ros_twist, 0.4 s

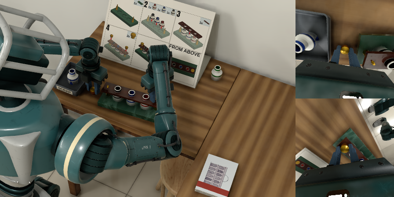R 509 -159 89, 0 0 -100, -95 33 0, 26. L 461 89 25, 0 0 -100, 0 -100 0, 26. Base. Camera -505 -719 1412, 56 33 -76, 53 -85 2

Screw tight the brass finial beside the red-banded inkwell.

right_twist: {linear: {x: 0.000, y: 0.000, z: 0.000}, angular: {x: 0.00, y: 0.00, z: -0.01}}
right_gripper: {position: 0.041}
left_twist: {linear: {x: 0.000, y: 0.000, z: 0.000}, angular: {x: 0.00, y: 0.00, z: 0.00}}
left_gripper: {position: 0.022}
cmd_vel: {linear: {x: 0.000, y: 0.000}, angular: {z: 0.000}}
